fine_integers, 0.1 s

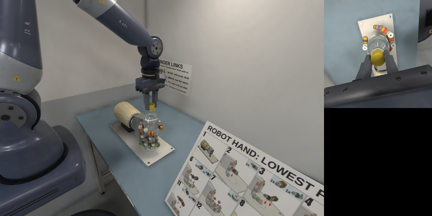R 453 -41 231, 0 0 -100, -100 -8 0, 30. Base. Camera 121 -472 500, 60 66 -46, 75 -66 3
45303,-4069,23093,-23031,21359,-92,2960,0,0,0

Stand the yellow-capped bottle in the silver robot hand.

45375,-4132,23050,-23025,21354,-74,4960,-9,0,0
